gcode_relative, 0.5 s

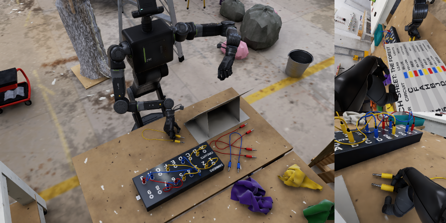R 451 -46 1, 41 29 -87, 58 -82 0, 17, tips 17 25 107, 17 69 108, 6 44 74, -10 41 66, -22 39 60. L 432 301 334, 42 10 -90, -25 97 -1, 16, tips 17 -25 106, 17 -69 108, 7 -44 74, -10 -40 66, -21 -39 59. Base. Camera 1250 -504 1365, -57 28 -77, 47 88 -3

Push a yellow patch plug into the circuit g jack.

T1 G91 G1 X3.7 Y-1.6 Z-1.6 A0.0 B0.0 C0.0 S16.8
T2 G91 G1 X0.2 Y-0.1 Z0.0 A0.0 B0.0 C0.0 S16.4
